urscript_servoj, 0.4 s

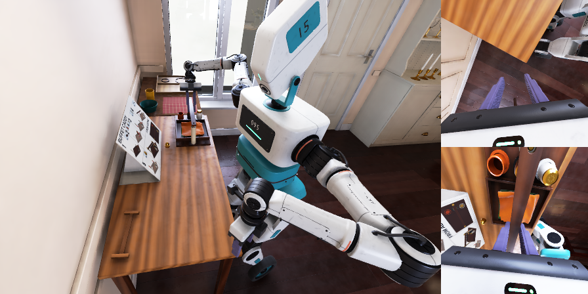R joints 71 123 -88 88 -52 88 67, 166 -582 153, 14 46 -88, -96 29 0, 25. L joints 116 70 -110 130 -80 88 -12, 340 280 178, 0 0 -100, -94 -33 0, 55. Torso joints 331. Base. Camera 601 499 837, -41 -65 -64, -88 47 9
servoj([1.2423, 2.1489, -1.5369, 1.5318, -0.9060, 1.5273, 1.1635]) # right
rq_move(205) # right
servoj([2.0234, 1.2142, -1.9197, 2.2632, -1.4029, 1.5340, -0.2151]) # left
rq_move(145) # left
set_torso([0.331])
set_base([0.000, 0.000, 0.0000])

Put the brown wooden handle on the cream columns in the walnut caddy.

servoj([1.2438, 2.1416, -1.5651, 1.5304, -0.9062, 1.5025, 1.1507]) # right
rq_move(254) # right
set_base([0.000, 0.000, -0.0003])
